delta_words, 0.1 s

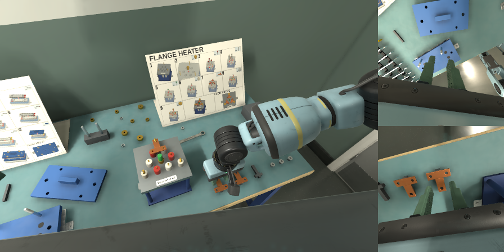R 102 568 242, 1 100 0, -94 1 -34, 34. L -431 363 168, 0 100 0, 91 0 -42, 25. Base. Head -7 50. Camera 614, 0 77 64, 100 0 0

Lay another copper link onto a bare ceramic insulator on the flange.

R down 20 tipaway 0 L right 0 B500500500
